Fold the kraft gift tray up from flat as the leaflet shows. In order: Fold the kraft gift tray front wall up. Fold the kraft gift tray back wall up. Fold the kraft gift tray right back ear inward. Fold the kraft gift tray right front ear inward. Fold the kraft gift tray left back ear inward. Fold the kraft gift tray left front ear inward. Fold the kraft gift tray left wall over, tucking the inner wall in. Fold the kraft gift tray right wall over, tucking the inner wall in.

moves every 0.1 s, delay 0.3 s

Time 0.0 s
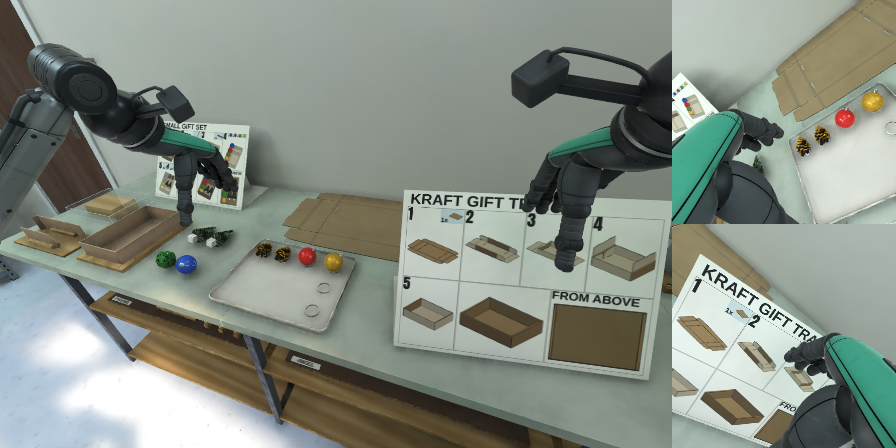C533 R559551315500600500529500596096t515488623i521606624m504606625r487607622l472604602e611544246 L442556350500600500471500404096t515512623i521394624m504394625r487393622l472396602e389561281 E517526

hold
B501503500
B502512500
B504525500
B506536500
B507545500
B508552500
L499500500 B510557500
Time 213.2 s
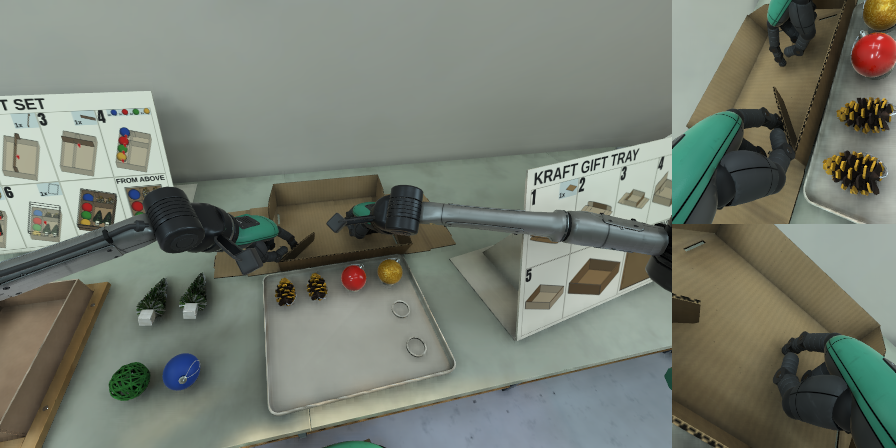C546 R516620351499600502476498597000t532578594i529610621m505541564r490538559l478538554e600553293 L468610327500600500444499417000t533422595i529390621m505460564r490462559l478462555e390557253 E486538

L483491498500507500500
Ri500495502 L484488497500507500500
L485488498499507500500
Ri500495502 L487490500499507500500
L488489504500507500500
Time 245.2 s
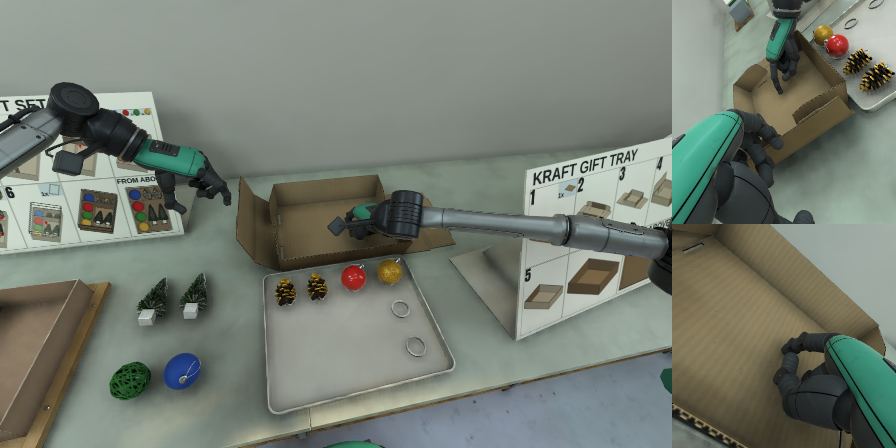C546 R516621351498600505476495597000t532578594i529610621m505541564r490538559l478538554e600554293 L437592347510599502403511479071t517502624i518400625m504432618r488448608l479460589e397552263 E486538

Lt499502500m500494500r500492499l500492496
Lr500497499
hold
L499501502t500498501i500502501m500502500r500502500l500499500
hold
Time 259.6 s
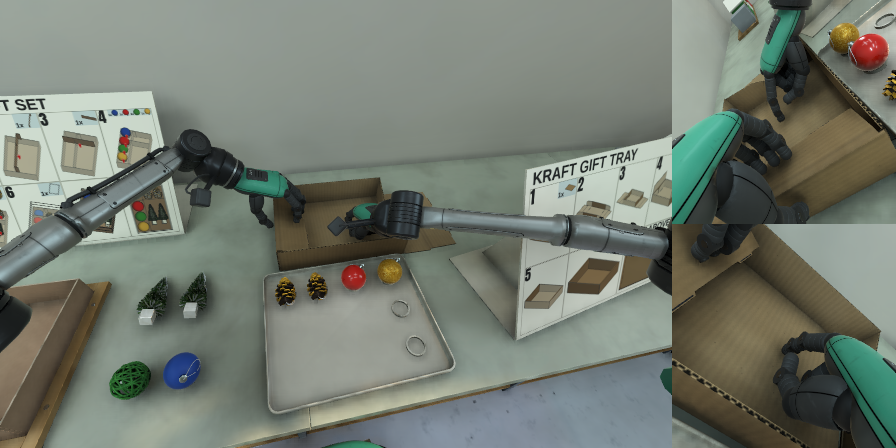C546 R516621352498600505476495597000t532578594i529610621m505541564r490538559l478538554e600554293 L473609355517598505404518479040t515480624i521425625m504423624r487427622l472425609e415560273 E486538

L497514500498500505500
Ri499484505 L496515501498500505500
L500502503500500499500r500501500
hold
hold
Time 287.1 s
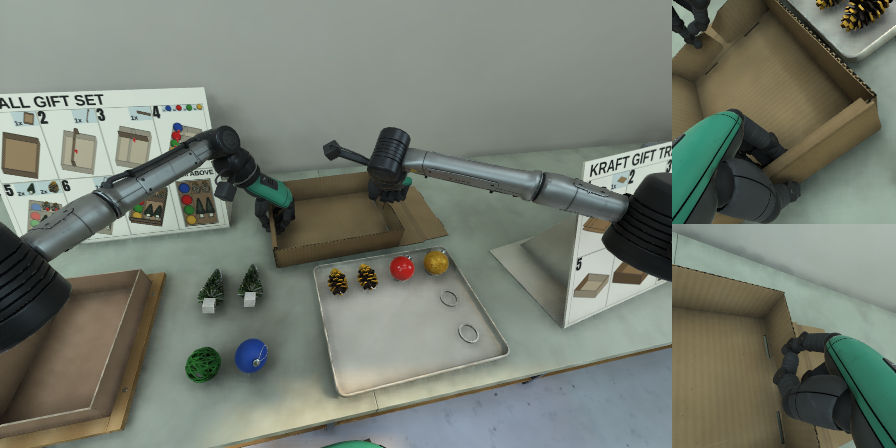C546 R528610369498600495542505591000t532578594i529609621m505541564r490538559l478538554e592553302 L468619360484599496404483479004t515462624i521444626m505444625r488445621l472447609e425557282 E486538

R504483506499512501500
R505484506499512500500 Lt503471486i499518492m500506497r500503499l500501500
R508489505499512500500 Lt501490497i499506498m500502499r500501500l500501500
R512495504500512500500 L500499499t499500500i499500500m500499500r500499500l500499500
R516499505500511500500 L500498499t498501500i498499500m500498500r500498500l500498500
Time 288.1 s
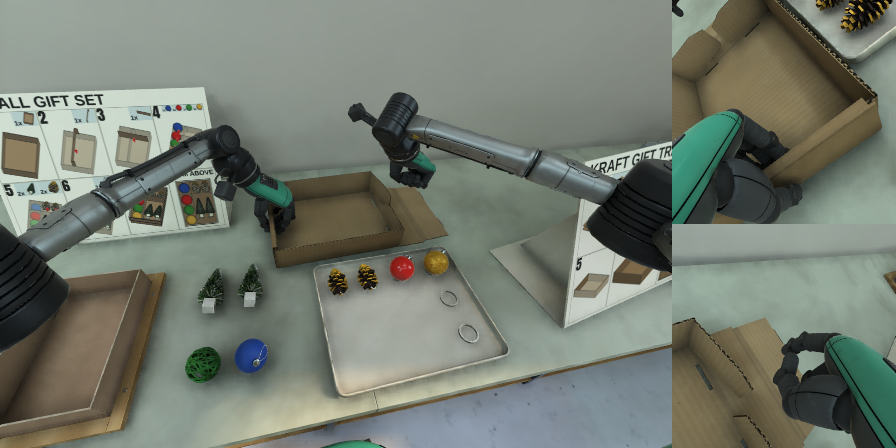C546 R541603376494600495578508563000t532578594i529609621m505541564r490538559l478538554e589551304 L467618360484599496404483479008t515465624i521442626m505442624r488443621l473446609e424557282 E486538

R521501506500511500500 L501498500t500507500i500493500m500493500r500492500l500491500
R518502505500512500500 L502499500500499499500t500503500i500498500m500496500r500496500l500494500
R516506505500512500500 Lt500507500i500494500m500491500r500491500l500490500
R514510506500512500500 L501500500t500502500i500498500m499497500r500497500l500495500
R512512506500512500500 L501499501t500507500i500494500m499493500r500493500l500492500
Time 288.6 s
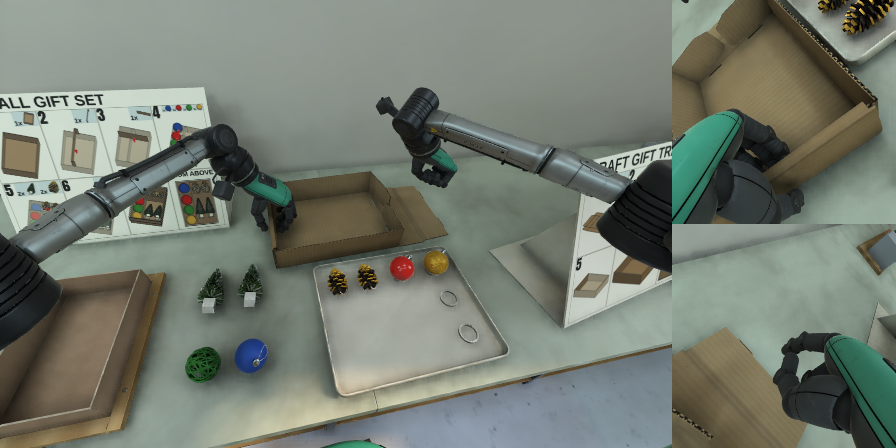C546 R553603379493600497589508545000t532578594i529609621m505541564r490538559l478538554e590551304 L468618359485599497404484478024t515472624i521433625m505434625r488435621l473435609e423557281 E486538

R511511505500510499500 L502499501500500499500t500503500i500498500m500497500r500497500l500497500
R508508503500507499500 Lt500508500i500493500m500492500r500492500l500492500
R505505502500504500500 L500499500t500511500i500489500m500489500r500489500l501492500
R502502501500502500500 Lt500515500i500484500m500485500r500485500l500486499
Lt500517500i500483500m500484500r500484500l500485498
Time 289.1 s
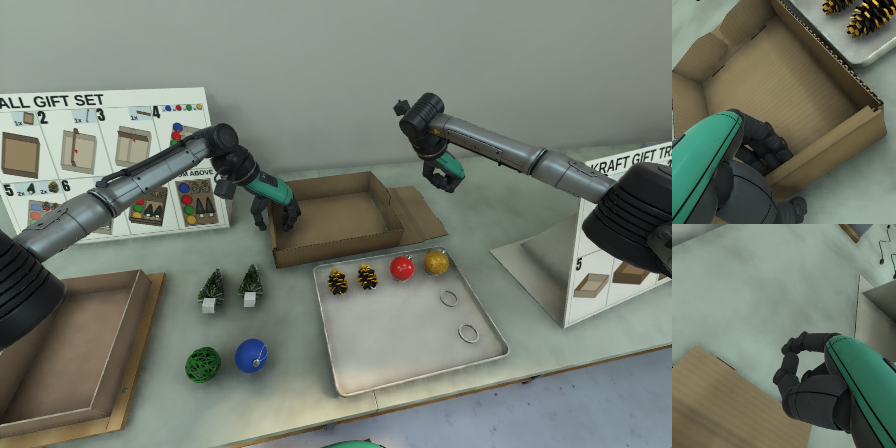C546 R560609382493600498596508526000t532578594i529609621m505541564r490538559l478538554e587553305 L468617360486599496404486478038t515479624i521428625m504425625r488426621l473425609e424557281 E486538

Lt500518500i500484500m500483500r500484500l499485496
Lt500518499i500486500m500484500r500486500l499487494
Ll499491495
Li500494499r500494500
L500499499r500496500
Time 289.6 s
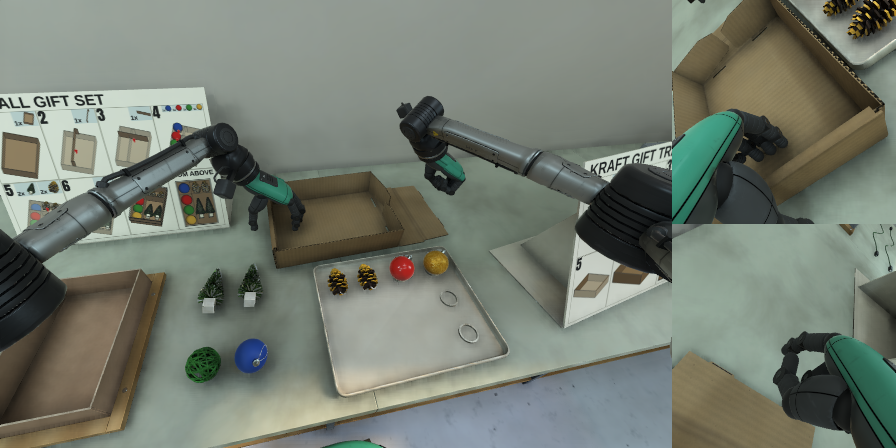C546 R561610383493600498597508523000t532578594i529609621m505541564r490538559l478538554e586553305 L468617360486599497404486478087t515504624i521403626m504401626r488402622l472403606e424557281 E486538

R499499499
hold
hold
hold
L500502500
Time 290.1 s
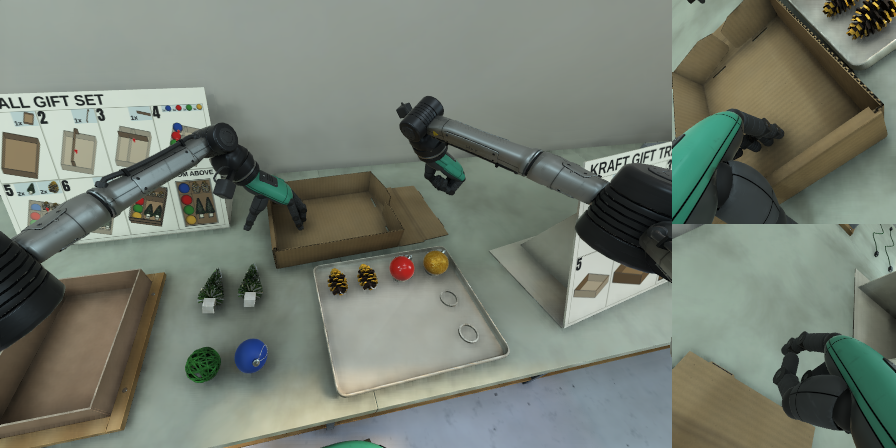C546 R561609382493600498597508523000t532578594i529609621m505541564r490538559l478538554e586553305 L468617360486599497404486478096t515512623i521395625m504394626r488393622l472399604e423557281 E486538

L500506500
L500509500
L499511499
L498513499500499501500
L498513499
R500501502 L498514499m499497501
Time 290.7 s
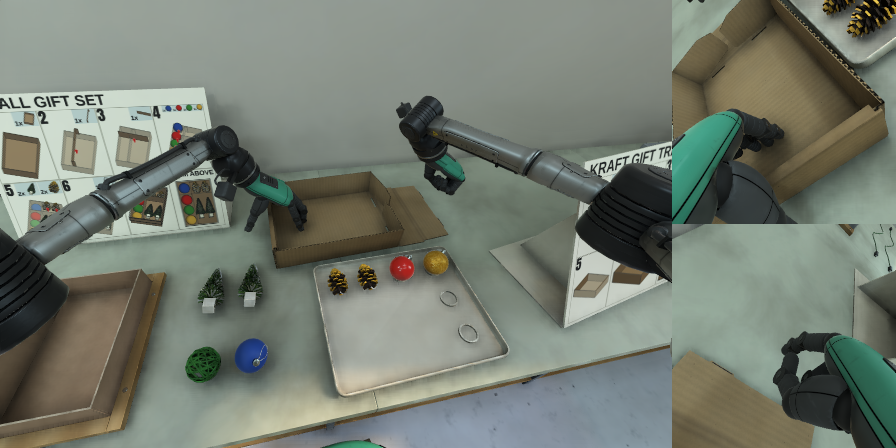C546 R561609382493600498597508523000t532578594i529609621m505541564r490538559l478538554e586553306 L469618360488599497403487478096t515512623i521395625m504395625r488393622l472399604e424558281 E486538

L498515499
L498515499
Lm498496502
Lm498495502
hold
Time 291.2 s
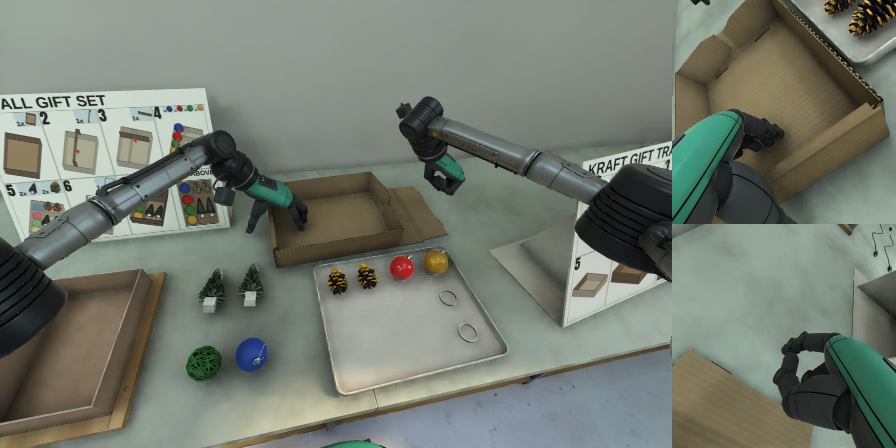C546 R562605381493600498597508523000t532578594i529609621m505541564r490538559l478538554e587549304 L470615359490600500403490477096t515512623i521395625m505396624r488393622l472399604e423556280 E486538

Lm498494502
Rt500500501 Lm497493502
Rt500491511i497500500m500500501
Rt496467527i492499502m501501504r500500502l500500501 Lm497492501
Rt490439531i491497503m501500506
Rt487428518i492496502m501502508r500501504l501501503
Rt487448504i493497501m500503507l501500502 Lm497491500
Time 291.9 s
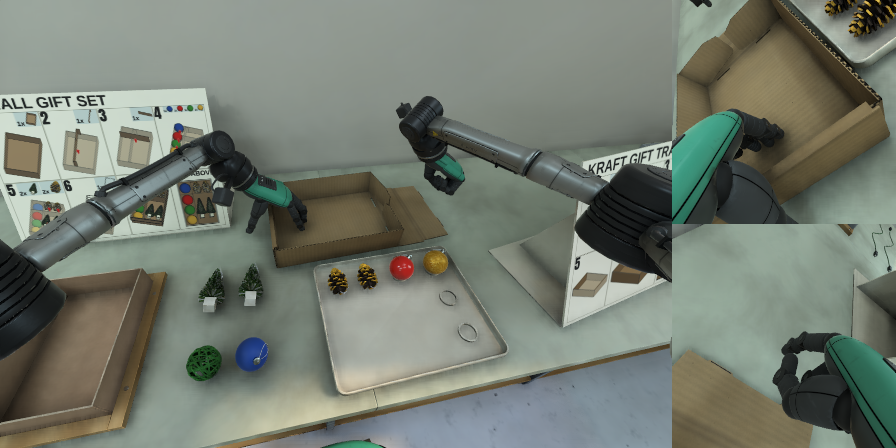C546 R562605381493600498597508523000t532573601i527610622m505541564r490538559l478538554e587549304 L470615359491600500403491477096t515512623i521395625m505396626r488393622l472399604e423556280 E486538

Rt491467495r500501503l501500502 Lm496491500
Ri498499500m500501502 Lm496490500
Rl500500501
Rr500501501l500501501 Lm496490500
Rt500501501i500498501r500501501
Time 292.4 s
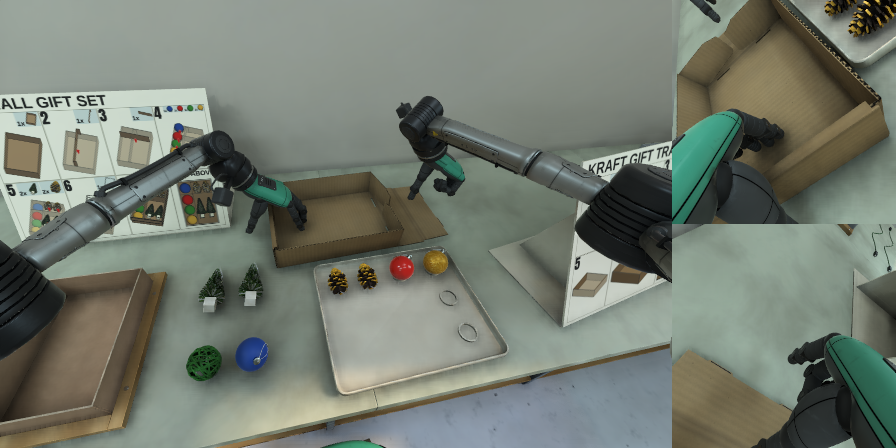C546 R562605381493600498597508523067t516493624i515606624m506544574r490539563l479538557e587549304 L470615359491600500403491477096t515512623i521395625m505395625r488393622l472399604e423556280 E486538

R500502503t500501501r500501501l500501501 L499514500m496489500
Rr500501501 L499513500
R500501503 Lm496489499
R500502503t500504501i500496501r500500501
Ri500495501 L500513500
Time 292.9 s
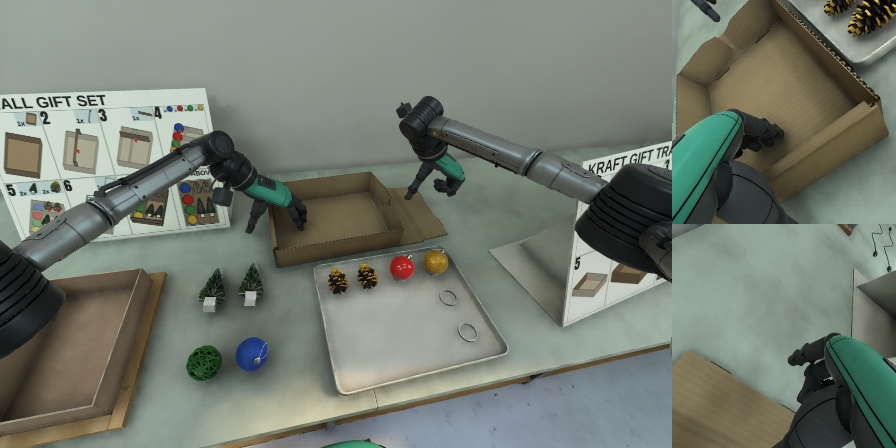C545 R557603381493600498597508523069t515489623i515604624m506544574r490540565l478539559e583547304 L465613359491600500403491477096t515512623i521395625m504395626r488393622l472399604e419554279 E486538

R501504504t500508501i500491501 Lm495489499
R501506504t500511500i500495500
R501507504t500510497i500493498
R501508504500500501500t500509493i500490491
R500509504t500510486i500488485 Lm495489498
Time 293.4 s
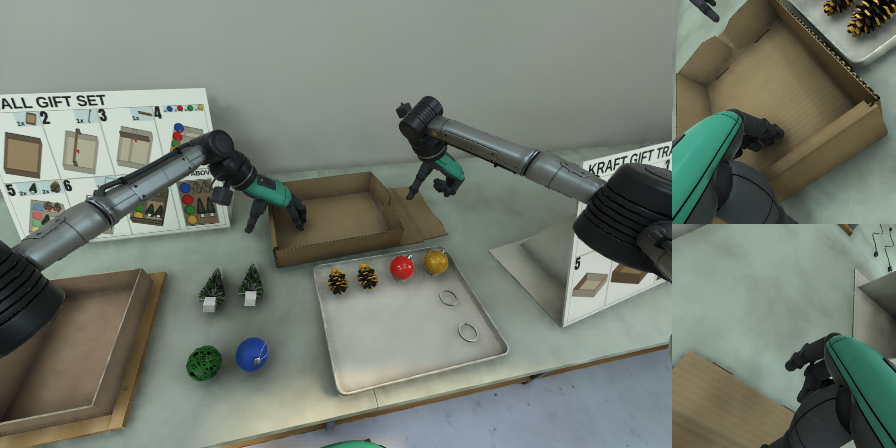C545 R558604381493600498597508523055t515499625i515594626m506544574r490540566l478539559e582547304 L465613358491600499403491477096t515512623i521395625m504394626r488393622l472399604e419553279 E486538

R500511503t500503494i500496492
R500514503t500505491i500497492
R501517503t500504496i500498500
R501518502t500511495i501491499m500500498r500501498l501500499 Lm496489499
R500519502t501503496i501497496m500500499r500501500l501500500
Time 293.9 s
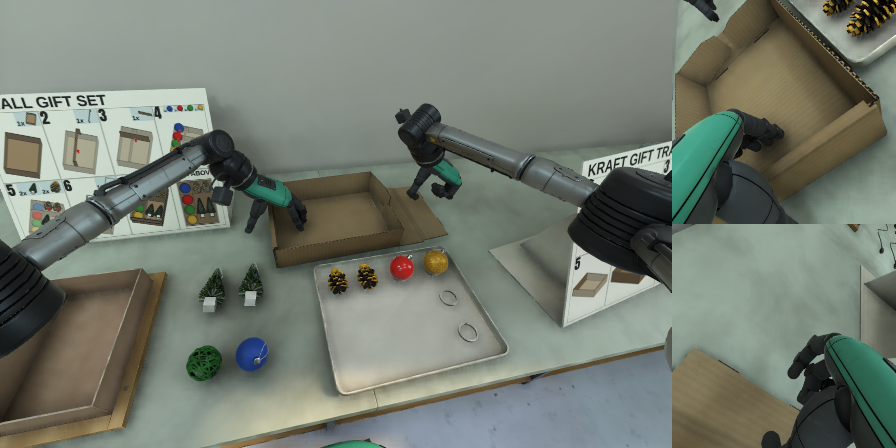C545 R557608382492600498597508523037t516511614i515582613m506544574r490540566l478539559e581549304 L465613358490600499403490477096t515512623i521395625m504394625r488393622l472399604e419553279 E486538

R500518502t500505500i501494497m500500499r500500499
R500513502t501513497i502487494m500500497r500500498l500500498 Lm496488499
R501507502t500500499i500500499m500500501r500500501l500500501
Rt500494498i499506499l500500501
Ri499509501
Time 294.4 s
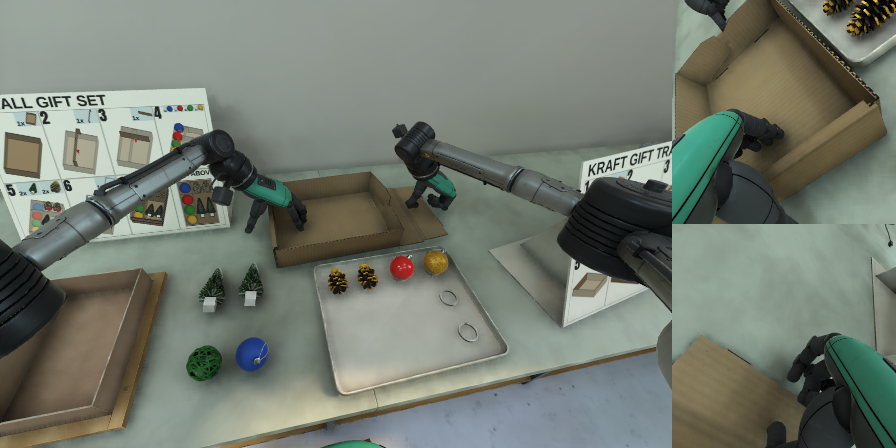C545 R557616382492600498597508523020t516522608i517571608m506544572r490540565l479539559e580552304 L465613358490600499403490477096t515512623i521395625m504394625r488393622l472399604e419553279 E486538

R500502502t500496500
hold
hold
hold
R501504503
R501505504 Lm496488498
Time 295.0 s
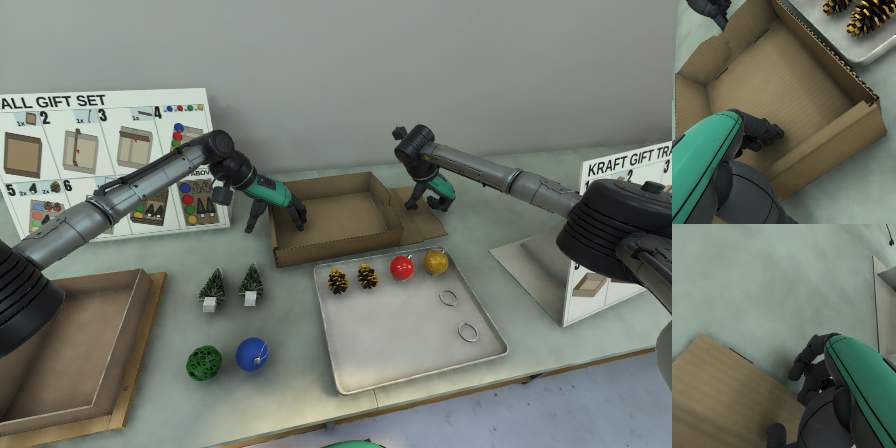C545 R557617382492600498597508523028t516517607i516576608m506544574r490541566l479539560e580552304 L465613358490600499403490477096t515512623i521395625m504394625r488393622l472399604e419553279 E486538

hold
hold
hold
R500504502
R499506501 Lm497491499
R499506501 Lm497492500
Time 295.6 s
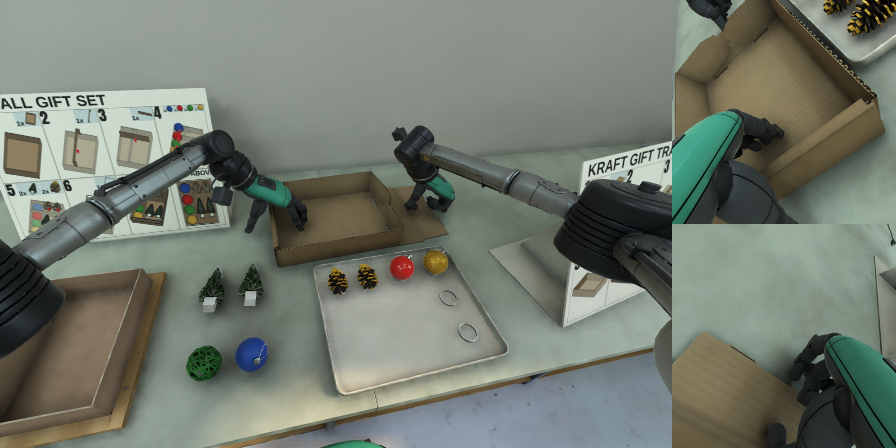C545 R558618382492600498597508523028t516517607i516576608m506544574r490541566l479539560e579552304 L465613358490600499403490477096t515512623i521395625m503391625r488393622l472398604e419553279 E486538

R499505501
R497504501 Lm497493500
R496504501
R495504501 Lm497493500
R495504501 Lm498494500
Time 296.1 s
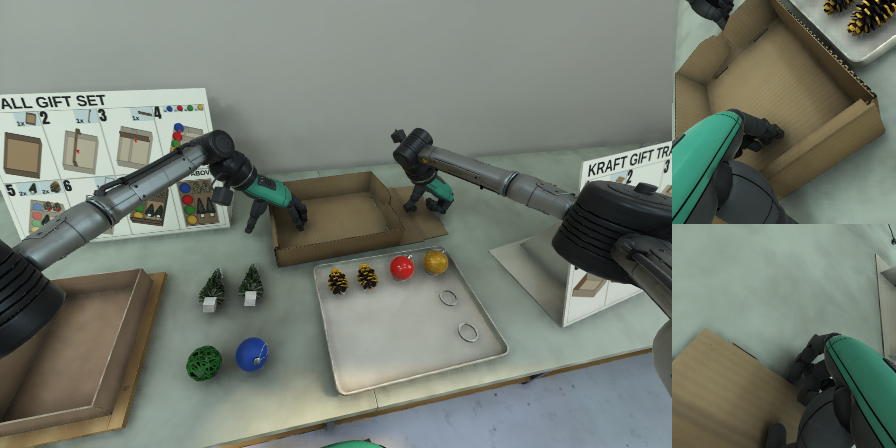C545 R557619382492600499597508523028t516517607i516577607m506544574r490541566l479539560e579553304 L465613358490600499403490477096t515512623i521395625m503391625r488393622l472398604e419553279 E486538

Ri499500501
Lm498494500
Lm498494500
Ri500498501
Lm498495500
